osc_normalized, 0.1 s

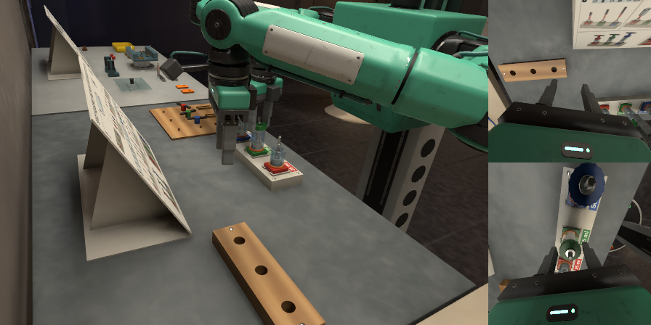R 427 -61 108, 0 0 -100, -94 -34 0, 50. L 646 179 184, 0 0 -100, -26 -96 0, 49. Base. Camera 888 659 453, -45 -76 -48, -88 47 7

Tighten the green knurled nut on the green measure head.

[-0.001, 0.003, 0.000, 0.000, 0.000, 0.342, 0.09, 0.000, 0.000, 0.000, 0.000, 0.000, 0.000, 0.11, 0.000, 0.000, 0.000]
